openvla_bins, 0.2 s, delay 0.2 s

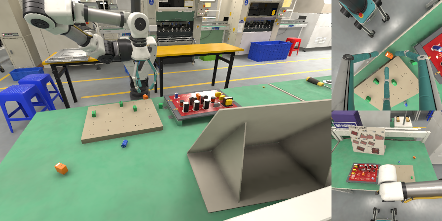R -112 -115 848, 0 84 54, 57 44 -69, 58, tips 0 -35 199, 31 18 199, -31 18 200. Base. Camera 398, 0 -85 -53

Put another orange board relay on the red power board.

128 128 128 128 128 128 85 128 128 128 128 128 128 128 128 128 128 128 128
